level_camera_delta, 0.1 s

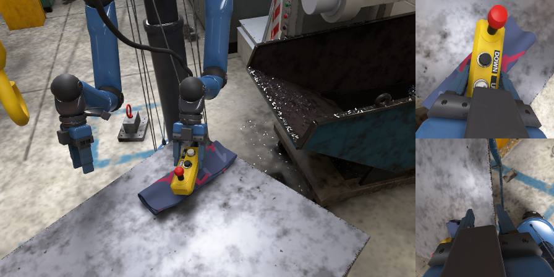R -398 645 627, 1 92 -40, -74 27 62, 52. L -103 706 677, -11 84 -52, -98 0 21, 65. Camera 1623, -4 67 74, 100 6 0

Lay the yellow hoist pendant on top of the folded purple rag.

R500500501 L499511499500500500490
